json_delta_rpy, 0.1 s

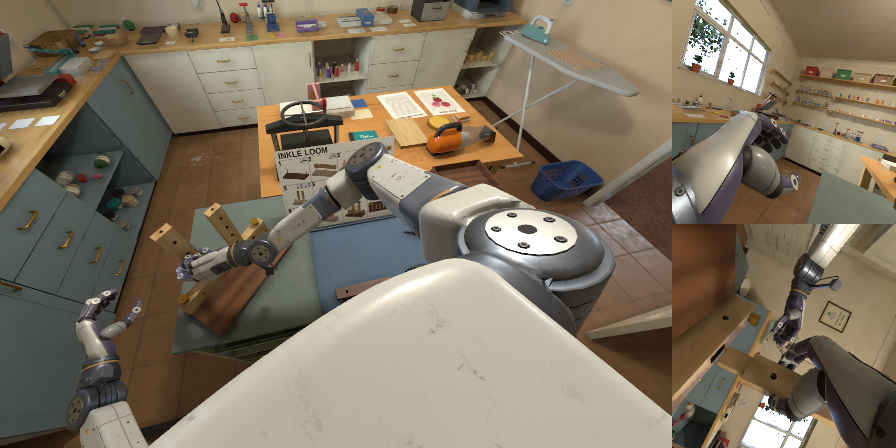R 559 101 1039, 89 38 -26, -40 92 1, 38, tips 15 19 124, 23 72 125, 6 73 125, -10 43 56, -22 42 51. L 581 290 1006, 68 -67 -31, -70 -46 -55, 46, tips 15 -16 124, 20 -77 125, 4 -77 125, -13 -78 121, -28 -80 109. Base. Camera 107 -43 1610, 45 -34 -83, -61 -79 0

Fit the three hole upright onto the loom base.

{"right": {"position": {"x": -1.3, "y": 0.0, "z": -1.9}, "rotation": {"roll": 0.1, "pitch": -0.7, "yaw": 0.0}, "grip": 0.24}}
